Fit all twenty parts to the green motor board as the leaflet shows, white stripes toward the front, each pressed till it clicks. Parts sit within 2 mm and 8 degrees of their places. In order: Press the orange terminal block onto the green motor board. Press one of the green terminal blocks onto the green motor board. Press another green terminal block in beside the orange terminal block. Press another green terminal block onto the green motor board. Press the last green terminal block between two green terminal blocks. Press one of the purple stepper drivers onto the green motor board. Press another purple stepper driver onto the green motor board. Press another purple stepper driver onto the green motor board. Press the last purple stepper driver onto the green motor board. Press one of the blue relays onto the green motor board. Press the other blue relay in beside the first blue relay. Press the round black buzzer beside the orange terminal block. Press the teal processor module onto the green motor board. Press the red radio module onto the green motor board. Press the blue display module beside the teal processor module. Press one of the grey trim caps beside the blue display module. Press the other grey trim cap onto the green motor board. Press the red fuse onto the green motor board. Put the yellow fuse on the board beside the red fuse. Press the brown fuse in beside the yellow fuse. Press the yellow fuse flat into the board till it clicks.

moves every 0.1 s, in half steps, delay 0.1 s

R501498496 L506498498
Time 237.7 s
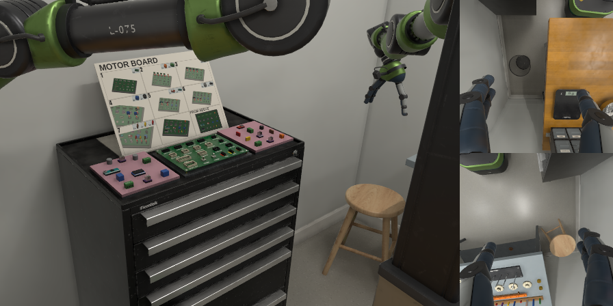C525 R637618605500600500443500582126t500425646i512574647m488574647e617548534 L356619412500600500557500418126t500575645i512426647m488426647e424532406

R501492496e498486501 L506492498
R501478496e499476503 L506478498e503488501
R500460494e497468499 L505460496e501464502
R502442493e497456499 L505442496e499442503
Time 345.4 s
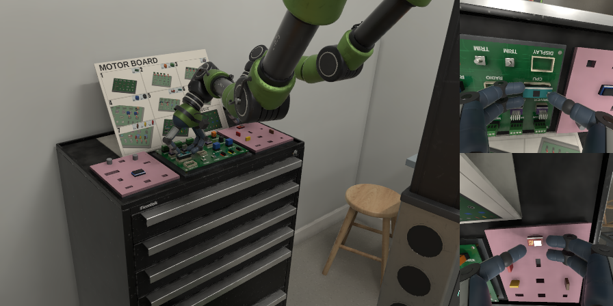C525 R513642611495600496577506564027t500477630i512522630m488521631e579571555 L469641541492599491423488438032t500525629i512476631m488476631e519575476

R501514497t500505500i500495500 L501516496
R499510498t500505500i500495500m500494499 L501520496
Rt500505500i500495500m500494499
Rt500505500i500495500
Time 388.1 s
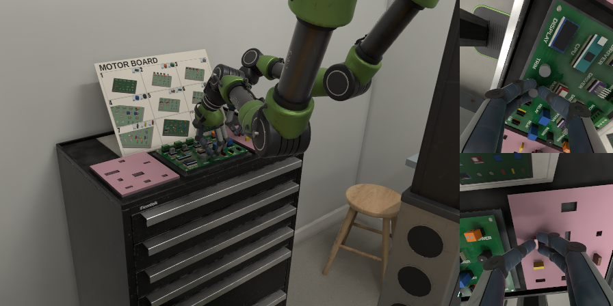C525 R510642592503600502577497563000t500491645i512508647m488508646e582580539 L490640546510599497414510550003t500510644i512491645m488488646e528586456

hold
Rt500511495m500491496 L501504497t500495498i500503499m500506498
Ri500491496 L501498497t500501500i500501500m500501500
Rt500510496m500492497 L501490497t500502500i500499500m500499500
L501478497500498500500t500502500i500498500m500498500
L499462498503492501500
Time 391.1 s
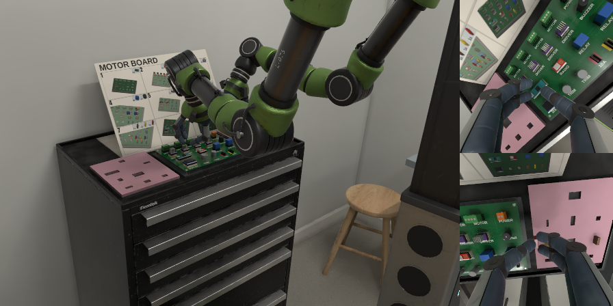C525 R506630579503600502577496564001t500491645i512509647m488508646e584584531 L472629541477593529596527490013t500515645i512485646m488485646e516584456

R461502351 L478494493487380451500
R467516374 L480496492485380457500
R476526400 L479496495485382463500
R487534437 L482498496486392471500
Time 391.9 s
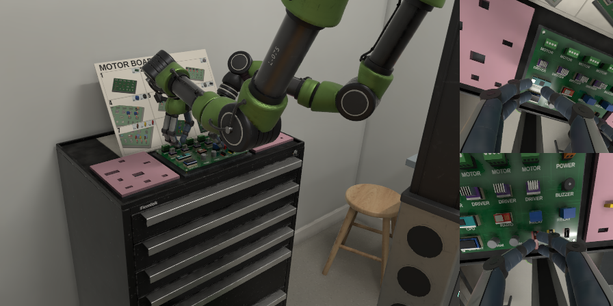C525 R498636551503600502577496564001t500491645i512509647m488508646e587587521 L466628539499600501555500584013t500515645i512485646m488485646e512583457

hold
hold
hold
hold
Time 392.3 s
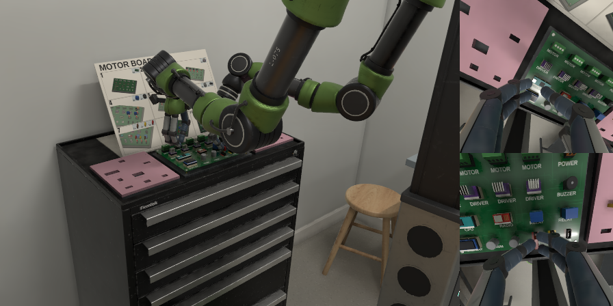C525 R498637551503600502577497564001t500491645i512509647m488508646e587587521 L465628539500600500543499590013t500515645i512485646m488485646e513583456

hold
hold
L504498499
hold
L504498499
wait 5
R502500499502504499500
R502500499502506499500
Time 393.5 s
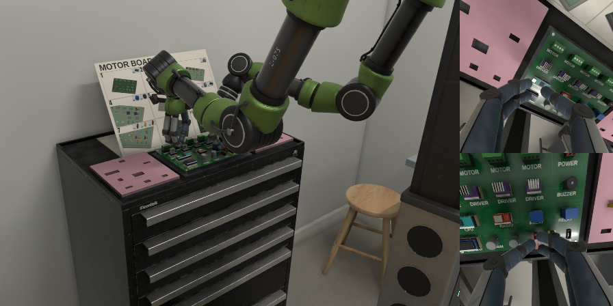C525 R498637551503600502577496564001t500491645i512509647m488508646e587587521 L465628539500600500543499590013t500515645i512485646m488485646e513583456

R502500499502506499500
R502502499
R502504499
R502506499
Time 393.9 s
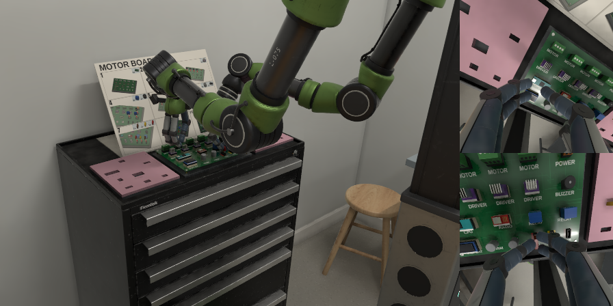C525 R498637551503600503579496562001t500491645i512509647m488508646e587587520 L465628539500600500543499590013t500515645i512485646m488485646e513583456

R502508499
R502510499
R502516499
R502518499
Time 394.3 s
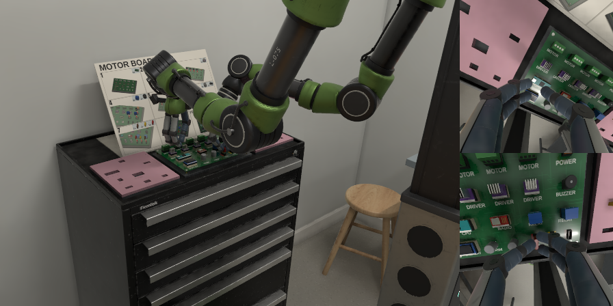C525 R498638552503600503579496562001t500491644i512509646m488508646e587587520 L465628539500600501543499590013t500515645i512485646m488485646e513583456

R502518499
Rt500507497i500491496
hold
hold
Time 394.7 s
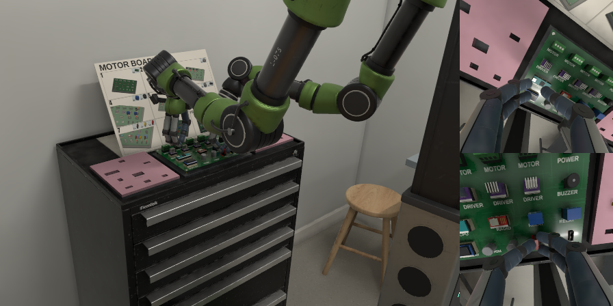C525 R498639551503600503579496562000t500491644i512508646m488509646e587587521 L465628539500600501543499590013t500515645i512485646m488485646e513583456

hold
hold
R504508499
hold
R502510499
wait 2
R504510499
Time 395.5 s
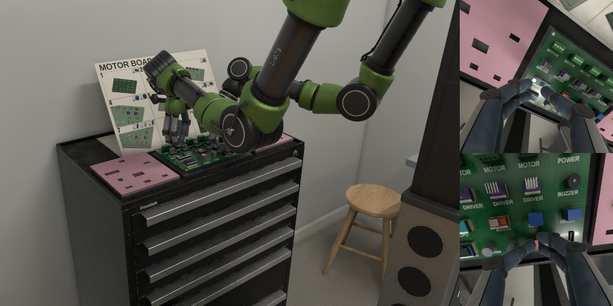C525 R498640551503600503579496562000t500491644i512508646m488508646e587587521 L465628539500600501543499590013t500515645i512485646m488485646e513583456

hold
hold
hold
R504512499
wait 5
R502504499t500504499i500496498m500496498
R502498499t500499500i500499500m500499500 L502498499498502501500
R502490499t500499500i500501500m500501500 L505498502498510501500
R502480499t500498500i500503500m500503500 L508498506498520501500
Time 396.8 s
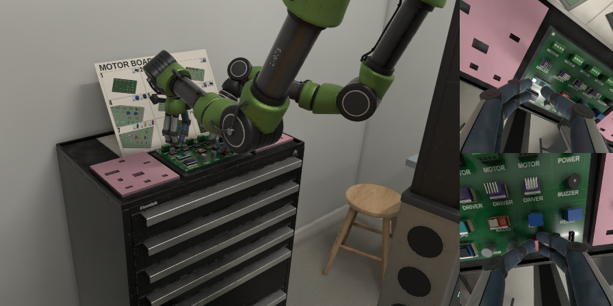C525 R498640552503600503579496562002t500490644i512509646m488509646e587587521 L465628539500600500543500590013t500515645i512485646m488485646e513583457

R508462504 L515500514498538501500
R515448514t500501500i500500499m500500499 L524500519496558499500
R538448536t500498500i500503500m500503500 L532500531492580501500
R560454562t500497501i500504501 L535498541489596500500
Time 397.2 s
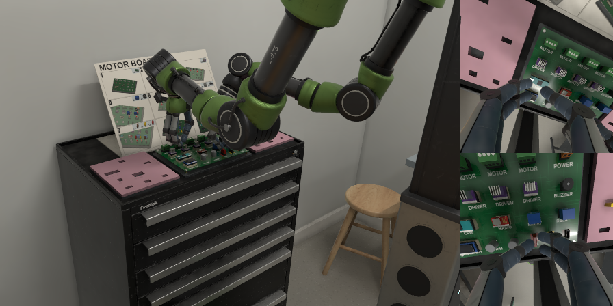C525 R499635552503600503579496562006t500488644i512511646m488511646e587587521 L467629541500600499558501581013t500515645i512485646m488485646e511581459

R582468590498498501500t500496501m500504501 L539498550489608500500
R600480611499498503500 L539500556489612498500
R610488621499496503500 L538500561490614497500
R615494623t500499500 L539500563493616498500
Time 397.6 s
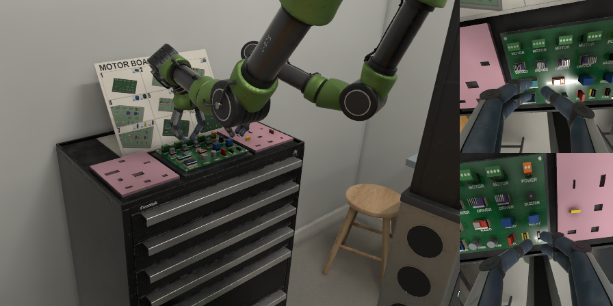C525 R512629567502600502578497562013t500485645i512514647m488515646e592588524 L473629549497600493595505532013t500515645i512485646m488485646e505570477

R615494625498498501500 L539500563496618499500
R615494625498498501500 L541502562498618501500
R613494624498498501500 L542500555501620502500
R609496619 L544500548504622505500
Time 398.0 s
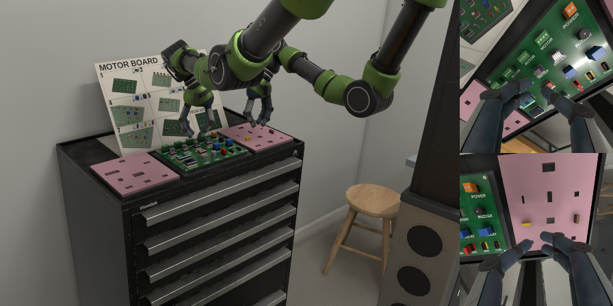C525 R527629584501600501578499563013t500484645i512514647m488515647e595587529 L478630558493600494597506477013t500515645i512485646m488485646e504558490

R598496606498498501500 L547500539505626507500
R584496589 L547498532503628508500
R565496564500498500500 L549496525498628505500
R545496544 L551494518492630503500
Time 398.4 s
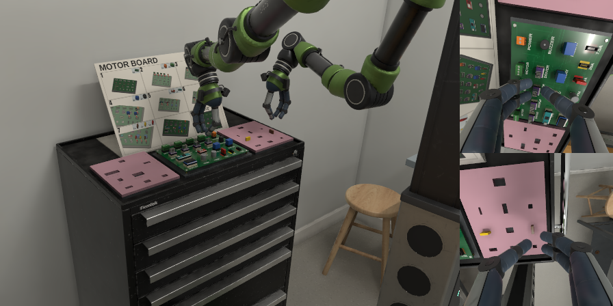C525 R545628604500600499577501564013t500484645i512514647m488515647e597585539 L485630567487599503554510416013t500515645i512485646m488485646e512547502

R525496523 L553494511487630500500
R512496511 L555494506483630500500
L554494504482630498500
L556496502482628496500
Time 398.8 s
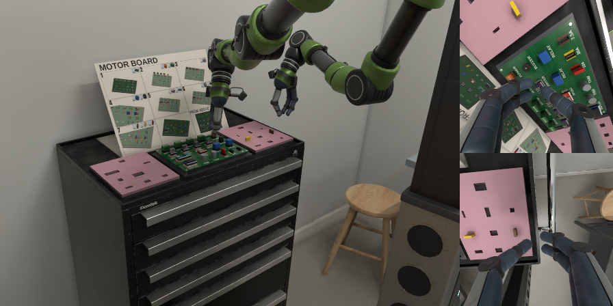C525 R549628608500600500576500565013t500484645i512514647m488515647e598584541 L493630570491599505486504401013t500515645i512485646m488485646e521549503

L554494504483628495500
L553496507487628494500
L550496510489628493500
L548498515491628493500
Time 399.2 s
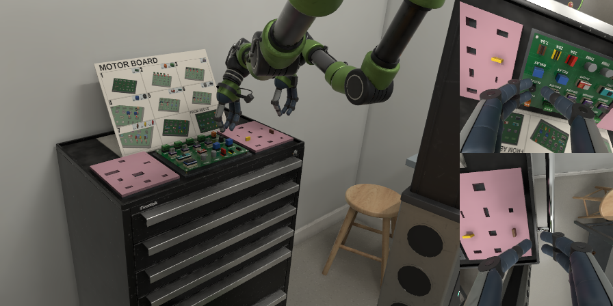C525 R550628608500600500576500565013t500484645i512514647m488515647e598584541 L501630571496600502432499427013t500515645i512485646m488485646e527557499

L545498520494628494500
L544498523495628493500
L545498527498626494500
L544500529498624494500
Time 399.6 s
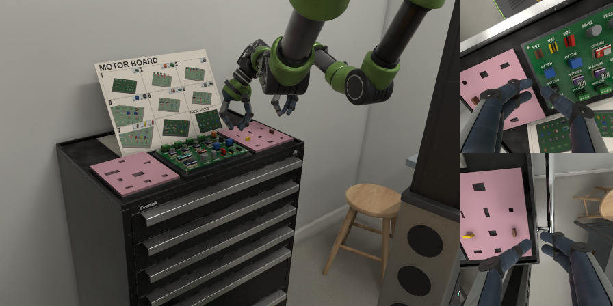C525 R549628608500600500576500564013t500484645i512514647m488515647e598584541 L508630575501600499401501488013t500515645i512485646m488485646e533565491

L542502530501620497500
L540504529503612497500
L532510525504594499500
L524520519504574499500
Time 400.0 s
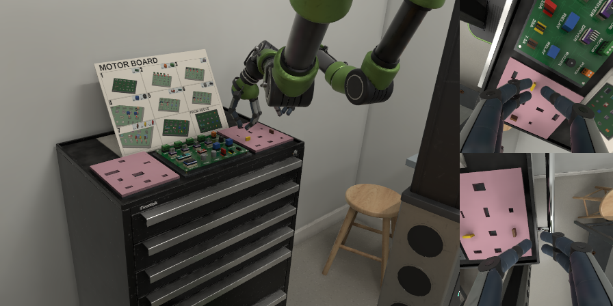C525 R549628608500600500576500564013t500484645i512514647m488515647e598584541 L515630580502600496414504551013t500515645i512485646m488485646e534570486

L515528512504546499500
L508532504
L504524499502510499500
hold
